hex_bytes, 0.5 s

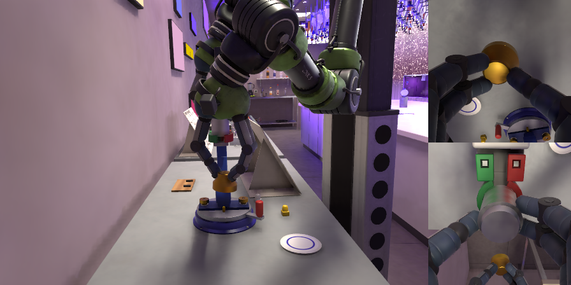R 9 61 670, 1 100 3, 100 -2 9, 28, tips 0 -23 145, 12 22 146, -12 21 146. L 12 139 511, 0 100 1, -93 0 36, 13, tips 0 15 145, 12 -17 146, -12 -14 146. Base. Camera 415, -1 18 98, 100 4 0

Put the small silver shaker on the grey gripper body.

7FC7FC863800800800E62800800800800800800800800800800800800800800800FFF8008008008008137EF800800800800800800
